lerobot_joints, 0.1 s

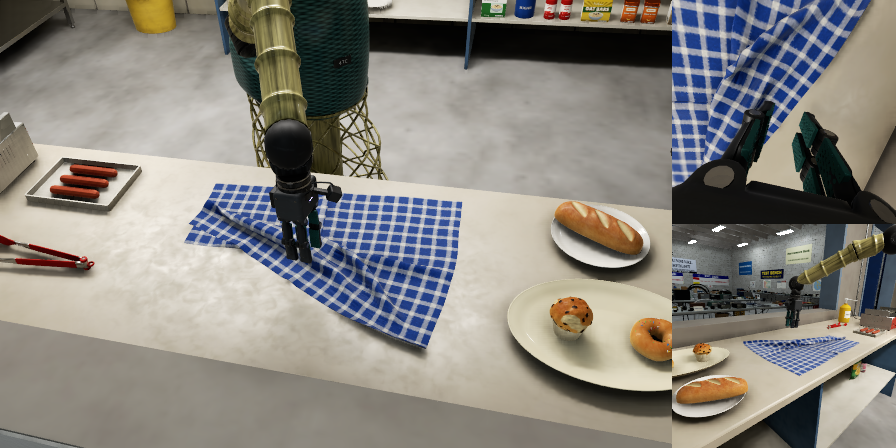R joints 136 10 -18 73 8 -58 119, 874 -492 111, 6 -1 -100, 61 -79 5, 36. Torso joints 549. Camera 1691 -840 940, -67 35 -66, 51 86 -6
{"j1.pos": 135.5, "j2.pos": 9.7, "j3.pos": -18.4, "j4.pos": 73.4, "j5.pos": 7.7, "j6.pos": -58.3, "j7.pos": 118.7, "grip.pos": 32, "t1.pos": 549.2}

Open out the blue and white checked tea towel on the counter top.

{"j1.pos": 138.8, "j2.pos": 10.5, "j3.pos": -20.6, "j4.pos": 79.3, "j5.pos": 7.2, "j6.pos": -58.3, "j7.pos": 117.8, "grip.pos": 32, "t1.pos": 549.2}
